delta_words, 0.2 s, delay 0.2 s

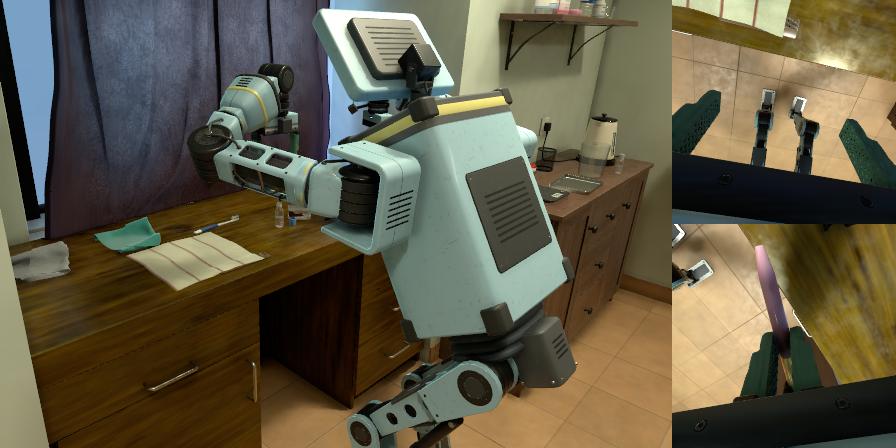R 141 376 1670, 0 100 0, -45 0 89, 13. L -145 340 1348, 0 100 0, 69 0 72, 110. Base. Camera 1399, 1 36 93, 100 -4 0

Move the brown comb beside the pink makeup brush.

R right 0 tipaway 0 close 4 L right 0 B508511501
